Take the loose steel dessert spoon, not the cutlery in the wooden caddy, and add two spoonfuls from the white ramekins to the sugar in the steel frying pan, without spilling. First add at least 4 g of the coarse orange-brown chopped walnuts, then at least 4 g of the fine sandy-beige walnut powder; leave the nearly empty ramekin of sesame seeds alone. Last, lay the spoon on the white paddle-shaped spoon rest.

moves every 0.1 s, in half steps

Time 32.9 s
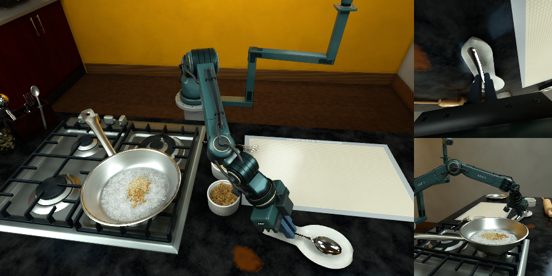C541 R548647331555581481542493591008

R499506498500500500510
R500502500
R500500500
hold
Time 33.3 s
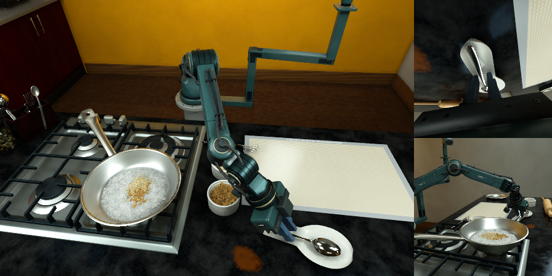C541 R548647331555581481542493591018

hold
hold
hold
R500492500
R500482500
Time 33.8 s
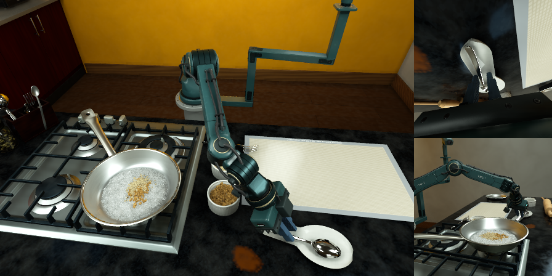C541 R548647331555581481542493591018

R500464503
R497452508500500500540
R493440517500500500540
R490436528500500500540
